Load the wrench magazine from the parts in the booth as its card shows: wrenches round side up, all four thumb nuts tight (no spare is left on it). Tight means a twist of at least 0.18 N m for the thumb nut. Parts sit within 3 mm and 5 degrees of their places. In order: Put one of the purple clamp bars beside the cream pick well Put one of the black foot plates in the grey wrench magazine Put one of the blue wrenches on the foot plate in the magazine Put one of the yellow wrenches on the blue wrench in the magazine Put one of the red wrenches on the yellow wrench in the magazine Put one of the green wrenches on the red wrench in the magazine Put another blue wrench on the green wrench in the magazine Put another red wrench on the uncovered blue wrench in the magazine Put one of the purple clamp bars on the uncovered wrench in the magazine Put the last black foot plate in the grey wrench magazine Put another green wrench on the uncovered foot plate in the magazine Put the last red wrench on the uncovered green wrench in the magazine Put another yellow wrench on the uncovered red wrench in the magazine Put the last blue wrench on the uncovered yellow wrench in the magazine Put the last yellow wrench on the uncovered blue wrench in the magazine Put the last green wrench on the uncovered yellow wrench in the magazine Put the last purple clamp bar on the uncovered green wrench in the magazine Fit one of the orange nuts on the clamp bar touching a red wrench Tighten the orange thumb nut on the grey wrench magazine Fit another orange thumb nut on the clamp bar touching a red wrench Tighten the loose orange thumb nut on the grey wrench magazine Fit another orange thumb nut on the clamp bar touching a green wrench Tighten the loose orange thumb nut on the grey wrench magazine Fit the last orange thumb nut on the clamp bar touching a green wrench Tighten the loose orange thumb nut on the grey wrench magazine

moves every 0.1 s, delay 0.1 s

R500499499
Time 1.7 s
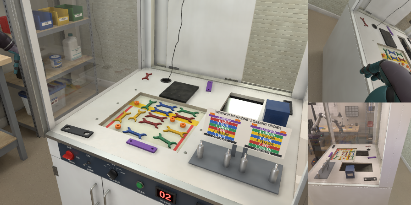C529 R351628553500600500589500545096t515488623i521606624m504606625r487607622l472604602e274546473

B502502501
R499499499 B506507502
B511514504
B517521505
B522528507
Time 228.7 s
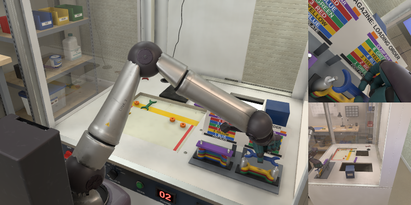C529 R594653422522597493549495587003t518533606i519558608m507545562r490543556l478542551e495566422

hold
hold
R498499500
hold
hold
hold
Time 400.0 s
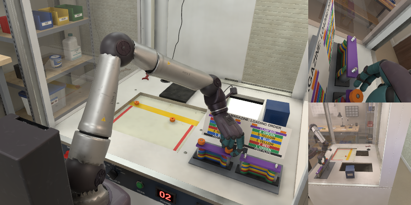C529 R569654436499600500566501424030t515524624i524569625m506569625r490541562l479540556e475563432

R499499500500437499500r500500502l500500502
R499499500501444499500t500500501r500500502l500500502
R499499500501452499500
R500499500501459499500m500501500r500500501
R500498499501467499500
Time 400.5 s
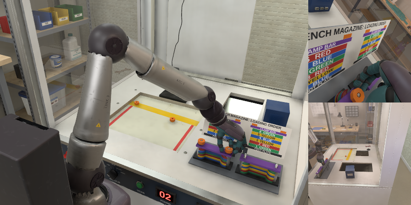C529 R569654436499600500600501499031t515524625i524569626m506569625r490540565l478539559e473552411

R501497498501480499500
hold
hold
hold
hold
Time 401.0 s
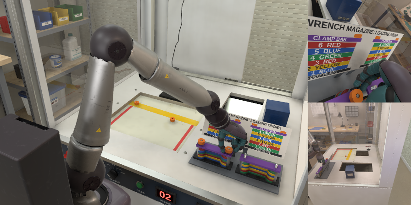C529 R569654436500600500598500522031t515524625i524569626m506570625r490540566l478539559e476550400

hold
hold
hold
R500500498
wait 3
R499499500500501500500t500506500i500494500m500496501
R498499500500502500500
R498499500500502500500t500506500i500494500m500495500
R499499499500504500500t501505499i500497499m500498499
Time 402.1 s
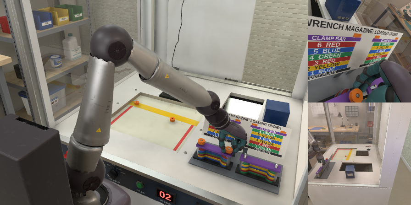C529 R569654436500600500598500521024t515527625i524565626m506567626r490540566l478539559e476550401

R500499499500513500500t502514495i499492497m500494497r500500498l501500499
R500500500500523500500t503523492i498488496m500491496r500500497l501500497
R500499500500530500500
R500499499499533499500t505527490i498486495m500489496r500500497l501500497
R500498498499535499500r500500497
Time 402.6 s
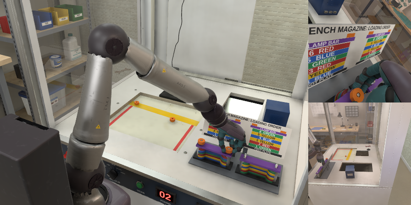C529 R568654436499600501600501499019t512530624i524563625m506565624r490540563l479539557e473552408

R500498498499535499500t508526490l500500498
R500498498500535500500t509524491i497489496r500501497l500500498
R500498498500534500500t511521493i497491497m499490496l500500498
R500498498500534500500t511519494m499491496r500501497l500501498
R500498498500535500500t511517495i497492498m499492497l500501498
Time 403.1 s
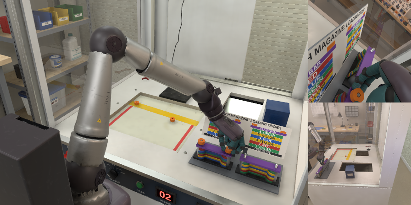C529 R569654436500600500586500450017t510531624i525562625m507565625r490541559l479540554e471557423

R500499498500535500500t510515496i497493498m499493498r500501498
R500499498500535500500t510514496m499494498l500501499
R499499498500534501500t510513496i498494498m500495498r500501499
R499499498500534501500t509512497r500501499l500501499
R499499498500535501500
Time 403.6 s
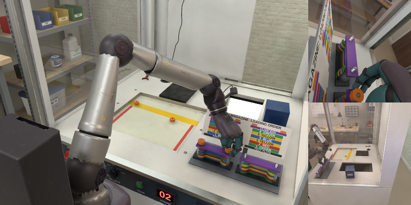C529 R569654436501600500546500411019t513530624i524563625m506565625r490542556l478541551e476567437

R499499498500535501500t508515495i498492497m500494497
R499499498500535501500m499493497
R499499497500535501500t509516495
R498499497500535501500t509520494i497490497m499491497
R498499497501535501500t510523492i497489496m500490496
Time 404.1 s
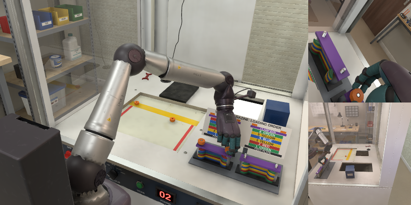C529 R569654436501600500502500400018t513530624i524562625m506565624r490543556l478542551e484575442

R498499497501535501500t510524491i497488496
R498499498501533501500t510523492i497489496m500491496
R498499498500523501500t510522492i497490496m500492496
Rt511521493m500492497
R497499498501505501500t512520494i498491497m500493497
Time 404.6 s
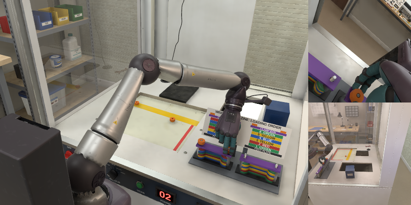C529 R569654436500600499455499411019t512530624i524563625m506564624r490543556l478542551e495583443

hold
Rt512520493
Rt512519494m499494498
Rt506510498i499495499m500497499
R500500498500499500500t499500500i499500500m500501500
R500500498500488500500t499498500i500502500m501503500
